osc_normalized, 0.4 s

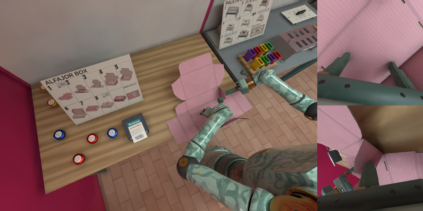R 492 -68 864, 10 74 -67, -9 -66 -75, 0. L 404 81 816, 12 -17 -98, -82 -57 0, 96. Base. Camera 313 484 1636, 32 -17 -93, -39 -92 3

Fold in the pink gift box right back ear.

[0.057, 0.233, -0.135, -0.075, 0.011, -0.112, 1.00, 0.000, 0.000, 0.000, 0.000, 0.000, 0.000, -0.75, 0.000, 0.000, 0.000]
